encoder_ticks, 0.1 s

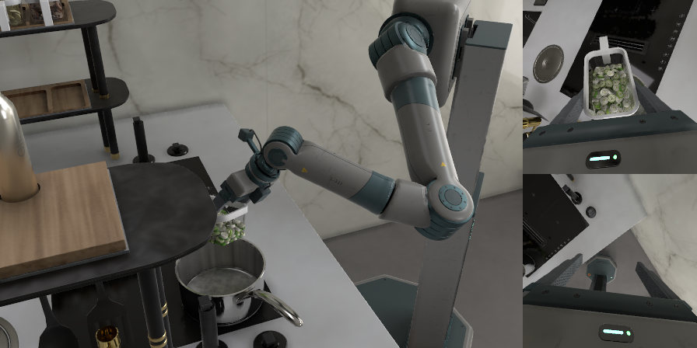R joints 111 12 -81 63 -77 111 -125, 675 -57 552, 0 0 -100, 0 -100 0, 128. L joints -48 48 65 123 71 -73 -24, 353 666 238, 60 7 -80, -21 -95 -24, 103. Torso joints 914. Camera -174 1532 999, 36 -76 -54, -91 -42 -2
3311,2184,1131,2760,1171,3313,623,128,1502,2592,2783,3443,2856,1214,1775,103,914

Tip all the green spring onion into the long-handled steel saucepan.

3312,2183,1131,2760,1170,3313,623,128,1495,2558,2823,3419,2771,1178,1726,92,914
